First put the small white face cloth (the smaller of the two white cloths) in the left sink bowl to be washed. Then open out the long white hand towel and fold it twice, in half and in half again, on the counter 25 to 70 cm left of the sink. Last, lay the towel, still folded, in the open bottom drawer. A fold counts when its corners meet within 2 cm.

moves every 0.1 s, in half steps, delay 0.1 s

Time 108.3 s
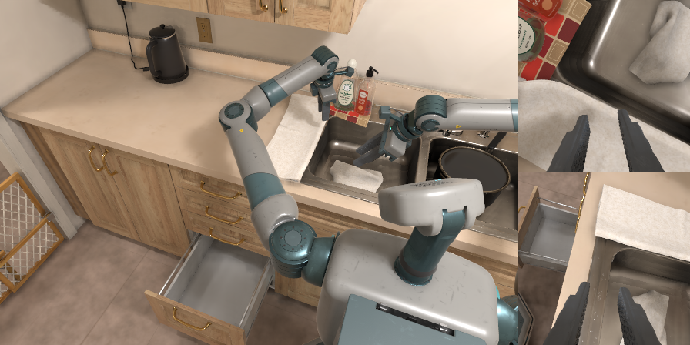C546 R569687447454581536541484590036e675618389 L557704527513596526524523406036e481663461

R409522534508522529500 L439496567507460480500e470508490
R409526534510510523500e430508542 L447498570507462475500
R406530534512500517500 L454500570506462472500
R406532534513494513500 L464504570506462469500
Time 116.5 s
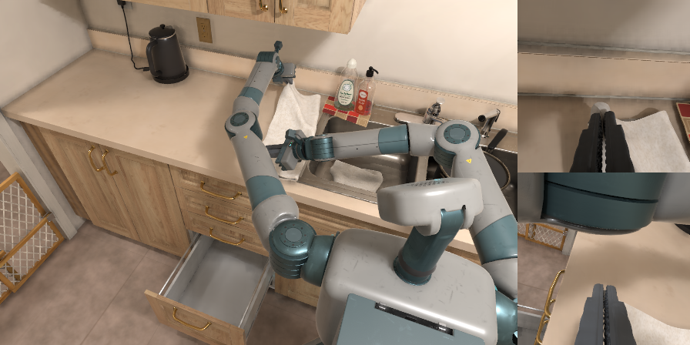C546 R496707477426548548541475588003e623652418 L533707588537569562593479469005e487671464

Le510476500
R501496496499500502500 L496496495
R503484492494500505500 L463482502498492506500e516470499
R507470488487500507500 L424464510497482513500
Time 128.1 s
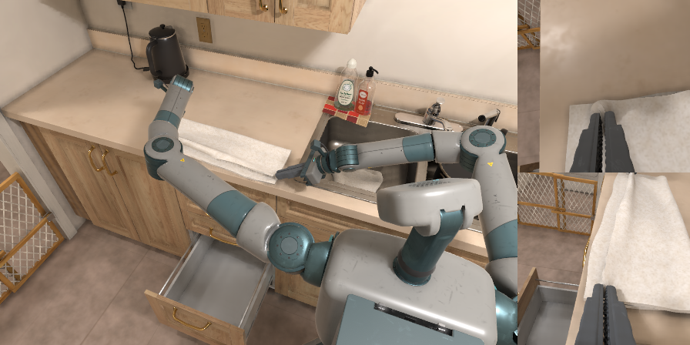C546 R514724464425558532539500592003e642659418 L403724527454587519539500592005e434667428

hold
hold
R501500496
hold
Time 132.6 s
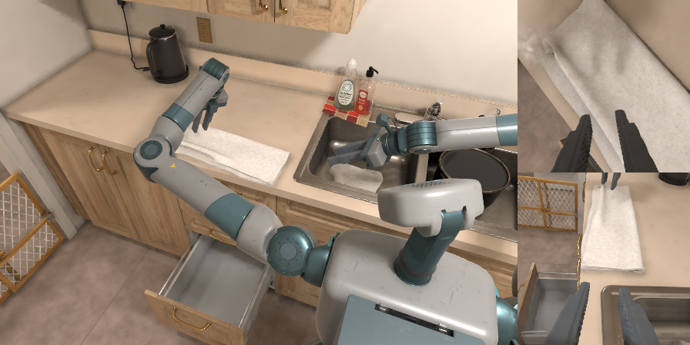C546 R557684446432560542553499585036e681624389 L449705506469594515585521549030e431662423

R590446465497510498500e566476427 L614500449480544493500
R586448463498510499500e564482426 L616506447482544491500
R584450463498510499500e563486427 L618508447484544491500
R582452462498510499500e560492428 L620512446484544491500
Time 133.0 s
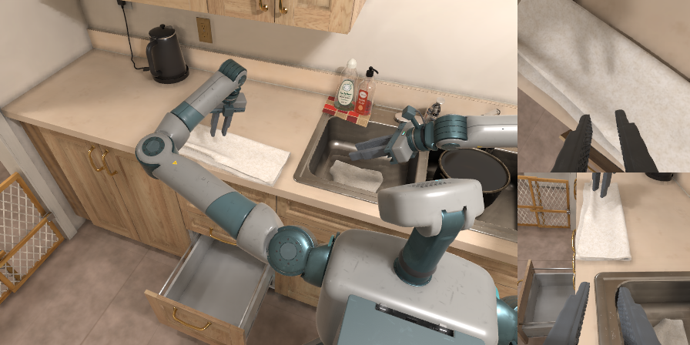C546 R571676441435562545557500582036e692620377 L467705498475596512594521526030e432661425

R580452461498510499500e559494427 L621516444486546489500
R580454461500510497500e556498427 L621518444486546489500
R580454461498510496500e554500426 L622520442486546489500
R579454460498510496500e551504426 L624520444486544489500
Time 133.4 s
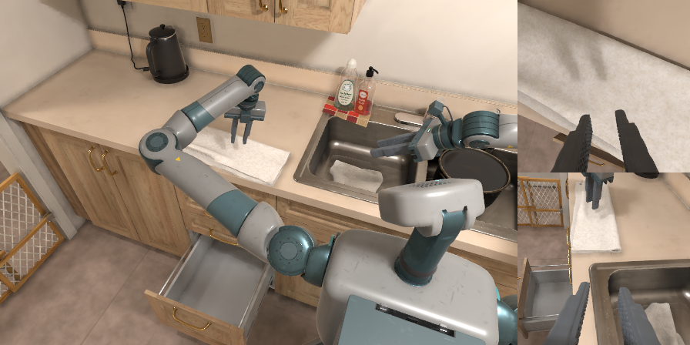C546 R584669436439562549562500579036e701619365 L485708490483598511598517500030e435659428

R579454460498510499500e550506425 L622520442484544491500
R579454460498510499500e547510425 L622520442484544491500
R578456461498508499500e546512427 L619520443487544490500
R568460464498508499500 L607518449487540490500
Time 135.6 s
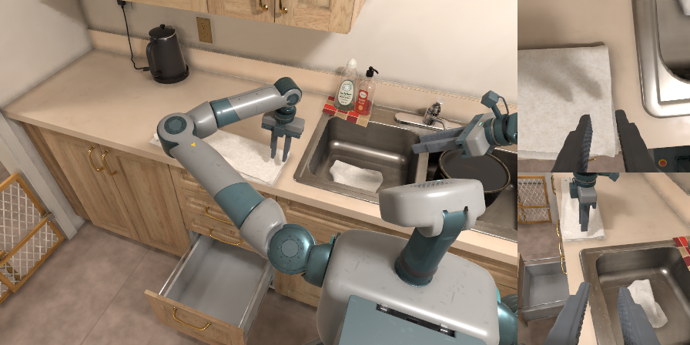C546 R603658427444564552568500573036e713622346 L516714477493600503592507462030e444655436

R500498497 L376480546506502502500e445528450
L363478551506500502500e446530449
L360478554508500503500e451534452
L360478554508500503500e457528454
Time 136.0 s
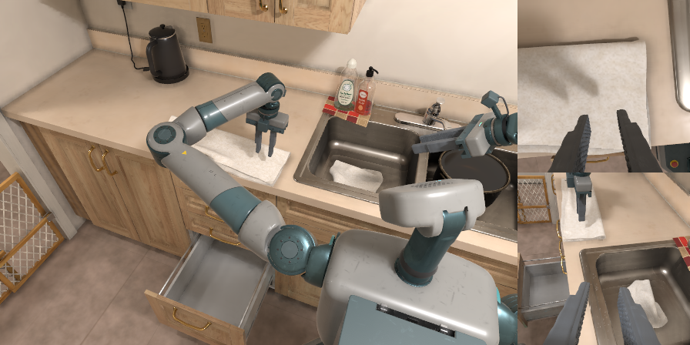C546 R603658426444564552568500573036e713622346 L498711484493600505592508461034e435660428

L360478554508500503500e463528459
L359480553509500504500
L359482553
L359486553509502504500
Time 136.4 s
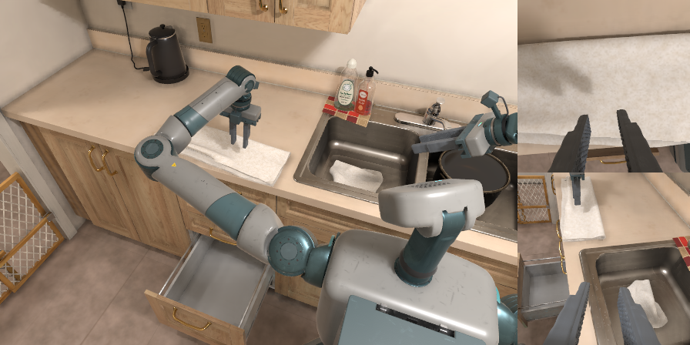C546 R603658427444564552568500573036e713622346 L476709493493599509592510461034e429664422

L358490550
L358496550508500503500
L358500550508500503500
L357506549508500503500
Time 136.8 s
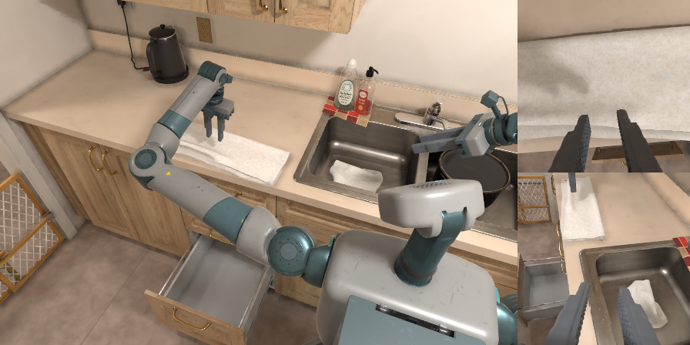C546 R603658427444564552568500573036e713622346 L454708501492599512591512461034e427668418

L358510547509500502500
L356514546509500502500e498502499
L356516546509500502500e504496505
L358518545509500502500e509488512
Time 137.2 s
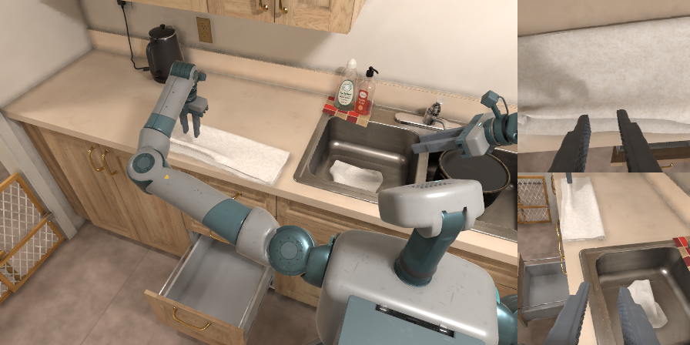C546 R603658427444564552568500573036e713622346 L432710509492598516591513462034e426668418

L358518545508500503500
L362518546508500503500
L380514539508500503500
L406510531508500503500
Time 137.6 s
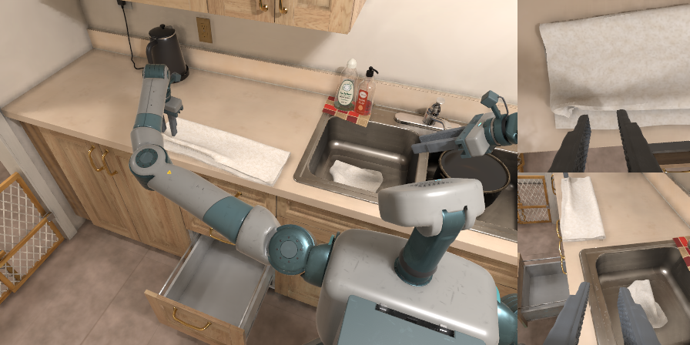C546 R603658427444564552568500573036e713622346 L410713516493598518591514462034e430666422

L443502519
L471498508
L490496503
hold
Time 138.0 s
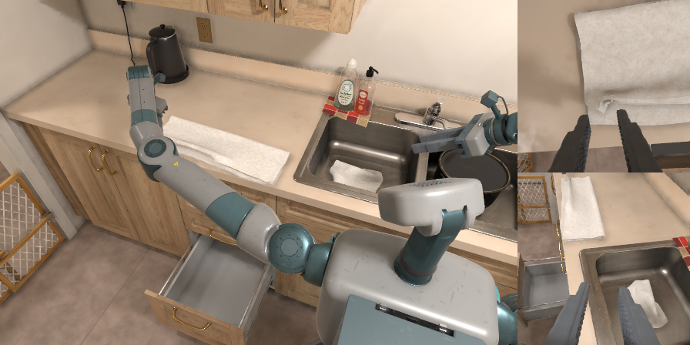C546 R603658427444564552568500573036e713622346 L400715519492598521591515462034e432665425

hold
hold
L500506500497500500494
L498516499493498502500
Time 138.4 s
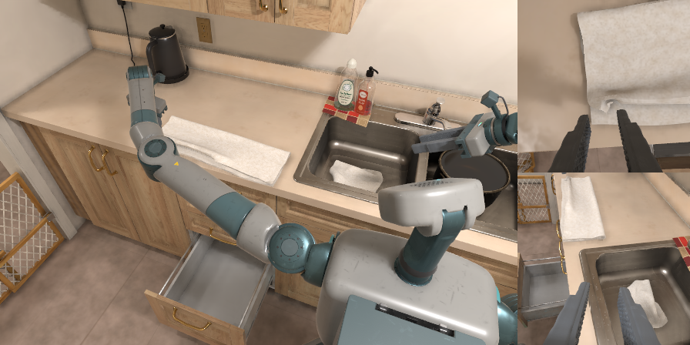C546 R603658427444564552568500573036e713622346 L400715519492597521591516462028e432665426

L496536502486498505500
L494550505481498508500
L494556505484498508500
L498550503
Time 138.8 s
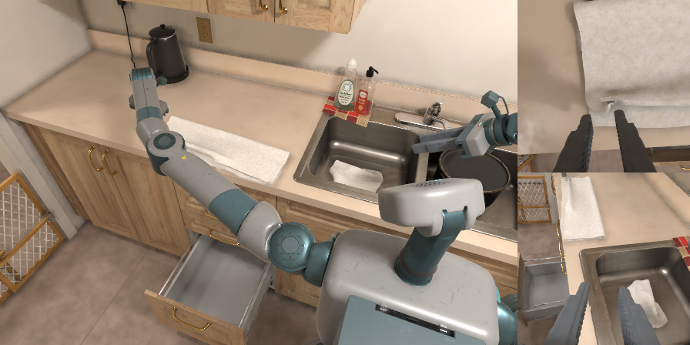C546 R603658427444564552568500573036e713622346 L399722520489599513591515462028e439665434

L500538500
L501526498
hold
hold
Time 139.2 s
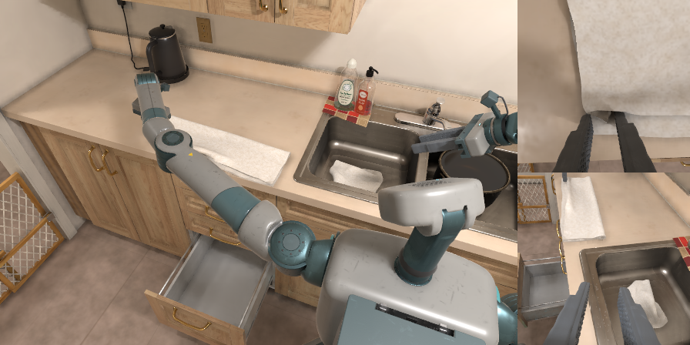C546 R603658426444564552568500573036e713622346 L398728521487599511591516462028e440667435

hold
hold
hold
hold
L502498497500500500490
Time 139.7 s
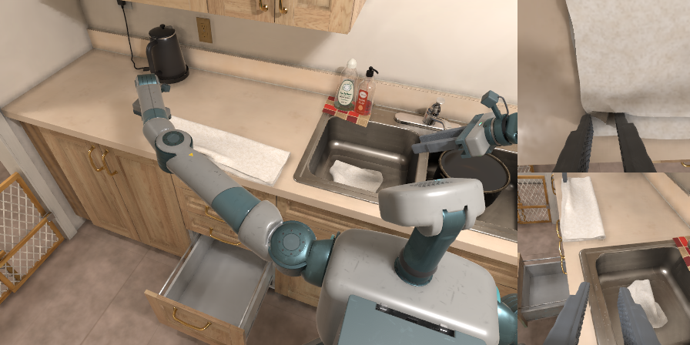C546 R603658427444564552568500573036e713622346 L398728521487599511591516462028e440667435

L502498497500500500490
L501498498500500500490
L500498497500500500491
L501498496500500500491
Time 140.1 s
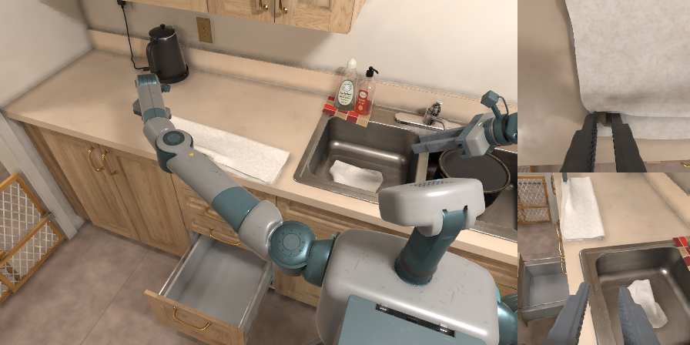C546 R603658427444564552568500573036e713622346 L398728521488599511591516462018e440667436

L501498496500500500491
hold
L501498496502500501495
hold
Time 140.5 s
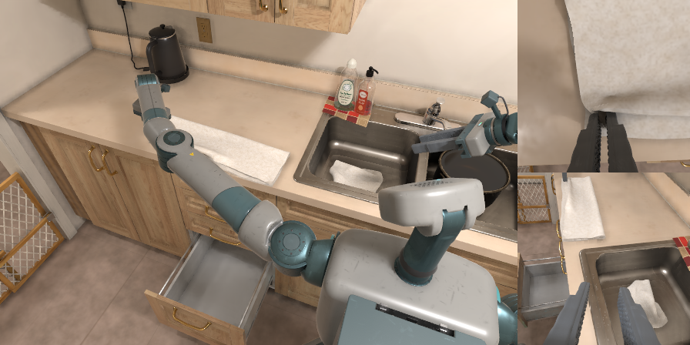C546 R603658427444564552568500573036e713622346 L398728521488599511591516462007e440667435

hold
L502496497500500500500
hold
hold
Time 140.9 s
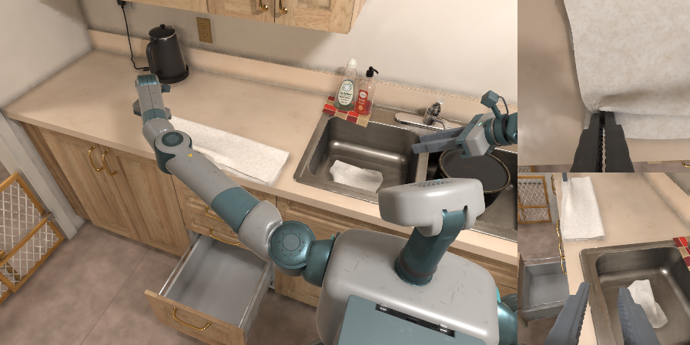C546 R603658427444564552568500573036e713622346 L398728521487599511591516462005e440667435

hold
hold
L500498497
L500494497
L498486496503504502500
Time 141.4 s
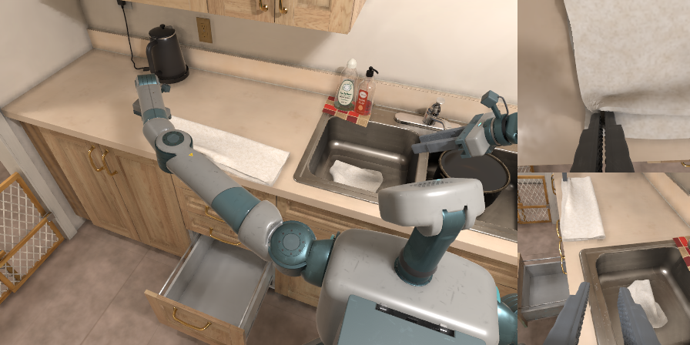C546 R603658427444564552568500573036e713622346 L398728521487599511591516462005e440667435

L495474496508508503500
L490460497509512504500e479486471
L488452499512512504500
L489444504512514504500
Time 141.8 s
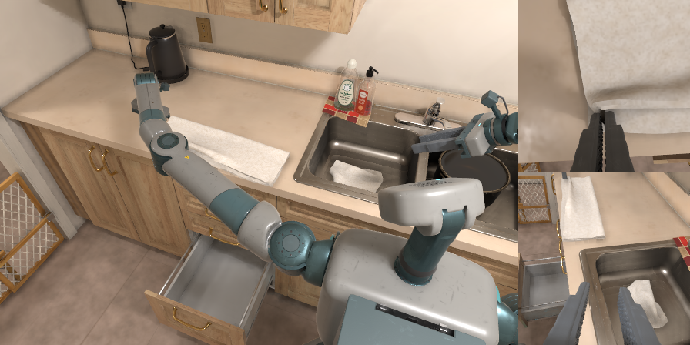C546 R603658427444564552568500573036e713622346 L397723521486598515589519458005e437665431

L491444506514514505500
L491442508512514507500
L492448507511512506500
hold
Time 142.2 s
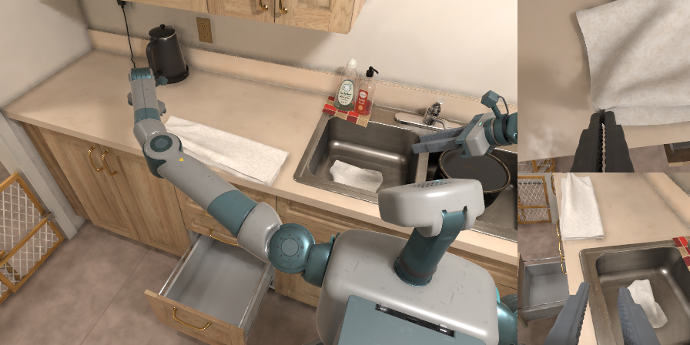C546 R603658427444564552568500573036e713622346 L395715523485596523585524453005e434664428

L497480500
L498492499503502502500
hold
hold
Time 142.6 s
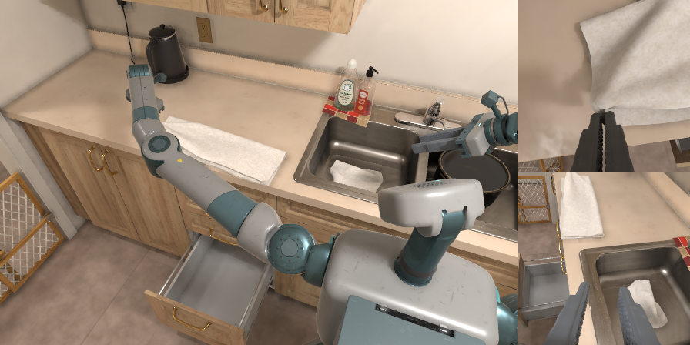C546 R603658427444564552568500573036e713622346 L395713523484596525584526452005e434663427

L502496497
hold
hold
hold
L496510495497504500500
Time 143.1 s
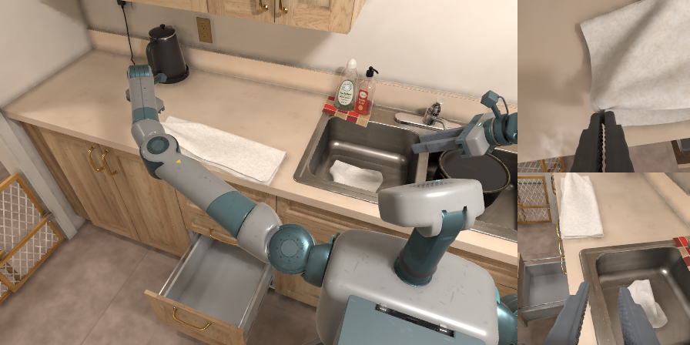C546 R603658427444564552568500573036e713622346 L395713523484596525583526452005e433664427

L492526491497510500500
L487538487496514502500
L485544486496516502500
L485546486496514502500
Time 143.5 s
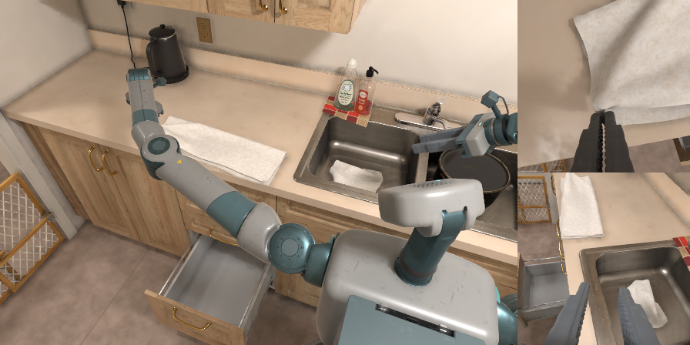C546 R603658427444564552568500573036e713622346 L393718522485596524580526446005e433665427

L487546487
L489540489
L490532490
L493518492
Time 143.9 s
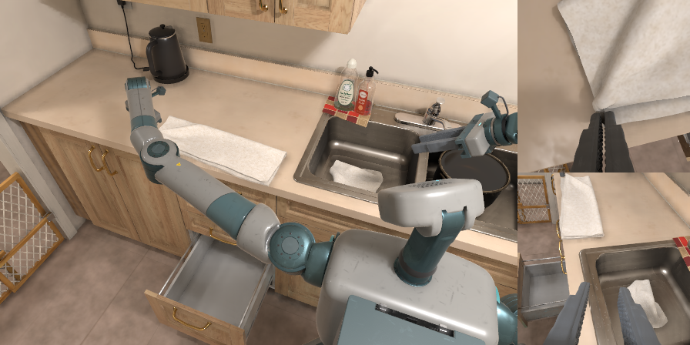C546 R603658427444564552568500573036e713622346 L391725521486596523578525443005e432668426

hold
hold
hold
hold
L501494496500500500525
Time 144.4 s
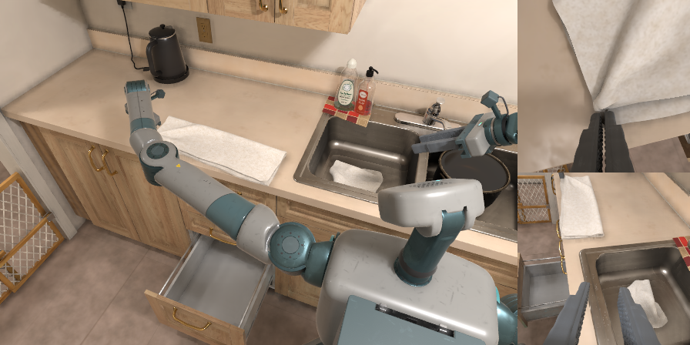C546 R603658427444564552568500573036e713622346 L391727521486596523578525443005e432669426

L501490496
L501482496
L502476494
L505466494
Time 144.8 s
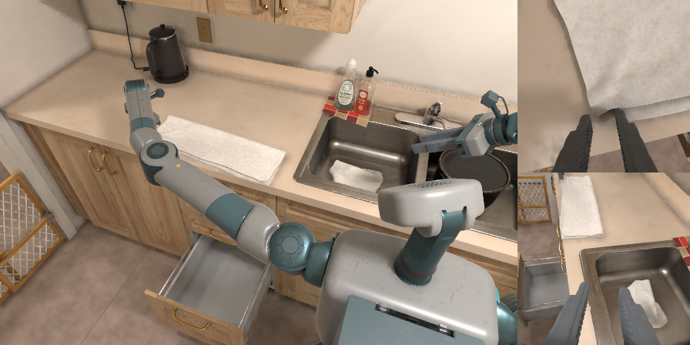C546 R603658427444564552568500573036e713622346 L390725520486596523578525443030e432668426

L509458492
L519452495500494497500
L531450496499486494500
L543454500500476490500e513474510
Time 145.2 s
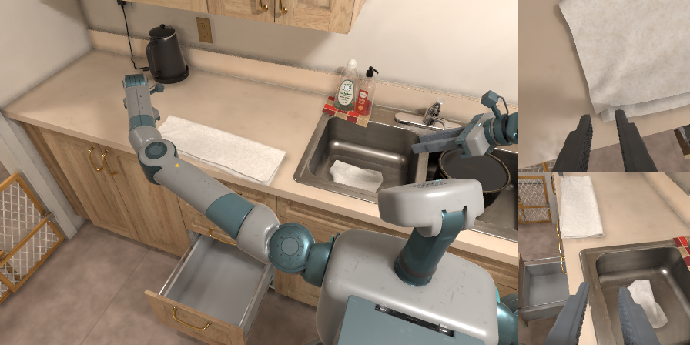C546 R603658427444564552568500573036e713622346 L393719520486596523580524445030e432666426

L546460502501472488500
L537472501500476490500
hold
hold
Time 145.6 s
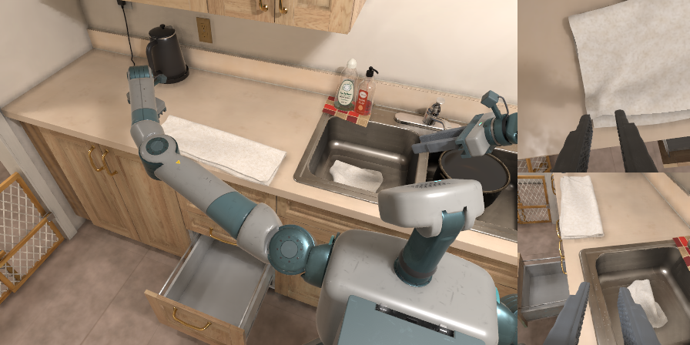C546 R603658427444564552568500573036e713622346 L398714521489597521587520456030e433663426

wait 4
L502496497
hold
L502496497
hold
hold
L500498497505486496506
L497500498510472493500
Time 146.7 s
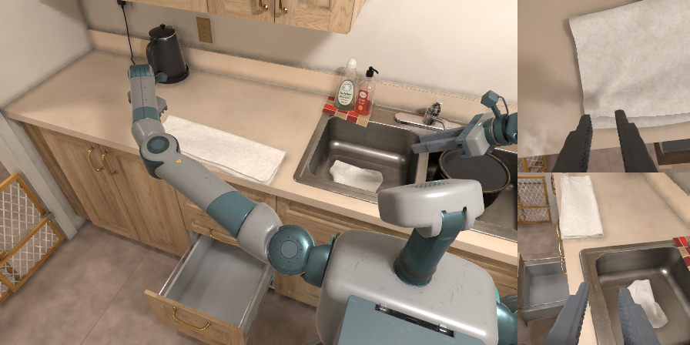C546 R603658427444564552568500573036e713622346 L399714521489597521588520456030e433663426

L497500498513460490500
L496500499514456488500
L496500499514456488500
L494502501514454488500
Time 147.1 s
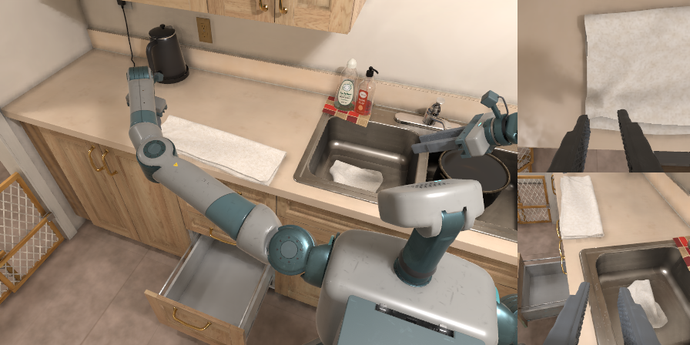C546 R603658427444564552568500573036e713622346 L398714521489596525596517476036e430665423

L494502501516454489500
L493502500516454489500
L493500500516454489500
L494500498514456488500
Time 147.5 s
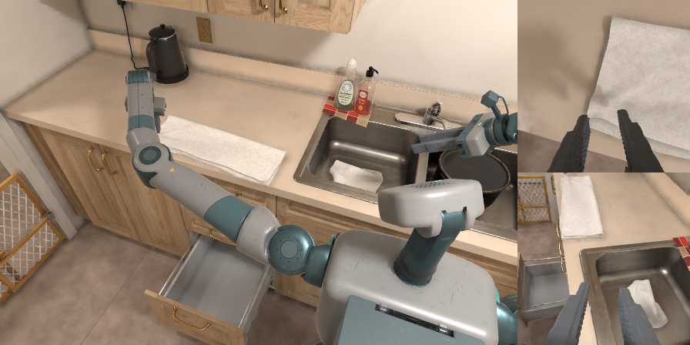C546 R603658427444564552568500573036e713622346 L397715521488595530599512502036e428668420

L493500500514454488500
L494502501514456488500
L493500500516454489500
L493500500516454489500
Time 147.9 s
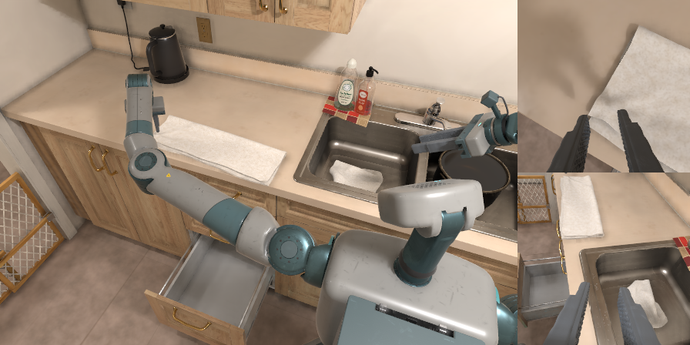C546 R603658427444564552568500573036e713622346 L396716522486593534596505527036e426670417

L493500500516454489500
L493500500514456488500
L494502498514456488500
L491500498514456488500
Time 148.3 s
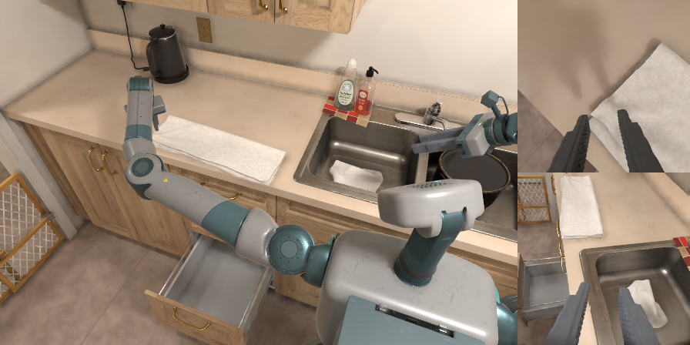C546 R603658427444564552568500573036e713622346 L394716522482591537587496550036e424672415

L491500498516454489500
L493500500517454488500
L492502497516454489500
L492502497514454488500
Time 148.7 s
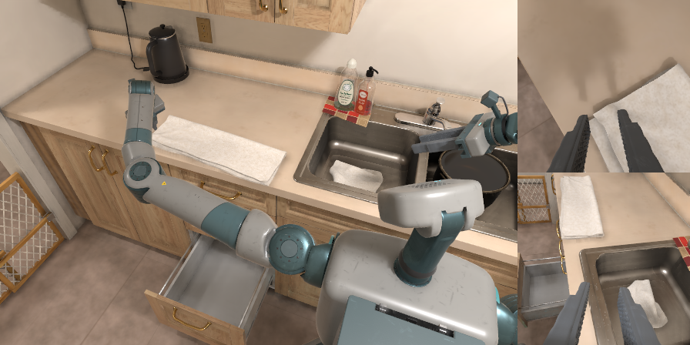C546 R603658427444564552568500573036e713622346 L393717522478589540571486569036e423674413

L491500498514456488500
L491500498514456488500
L491500498514456488500
L492502497516456489500
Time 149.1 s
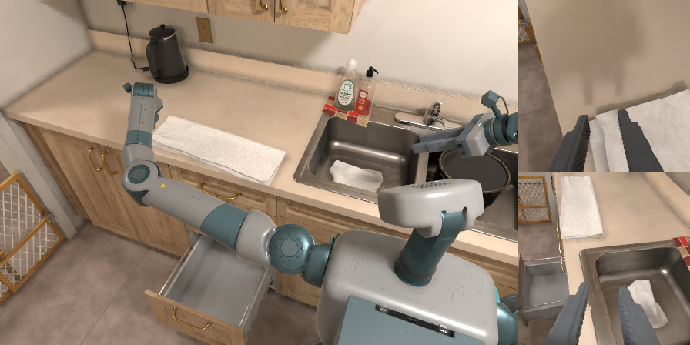C546 R603658427444564552568500573036e713622346 L391718522474588541551477583036e422675412

L494506498513462490500
L497514498510472493500
L498522499505484496500
L501528498
